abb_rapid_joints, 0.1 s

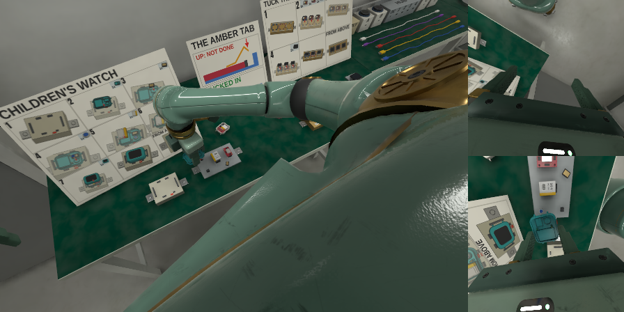R joints 41 37 -57 101 87 -113 4, 420 -204 72, 0 0 -100, -99 13 0, 46. L joints 51 40 -43 116 133 -157 125, 411 221 237, 0 0 -100, 0 100 0, 110. Torso joints 407. Base. Camera 91 -49 628, 36 -37 -86, -72 -70 0
T_ROB_R: MoveAbsJ [41.3,37.5,-57.2,100.8,87.4,-112.6,4.3], vmax, fine, tool0;
T_ROB_R: g_MoveTo 46.5;
T_ROB_L: MoveAbsJ [51.0,40.0,-43.1,116.0,133.4,-156.8,124.5], vmax, fine, tool0;
T_ROB_L: g_MoveTo 110.0;
Set_torso [406.6];
Set_base [0.0,0.0,0.0];

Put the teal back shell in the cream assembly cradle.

T_ROB_R: MoveAbsJ [43.7,29.7,-60.5,98.4,86.8,-115.9,15.7], vmax, fine, tool0;
T_ROB_R: g_MoveTo 41.5;
T_ROB_L: MoveAbsJ [50.9,40.0,-43.0,116.0,133.4,-156.8,124.5], vmax, fine, tool0;
Set_base [0.2,-0.2,0.0];
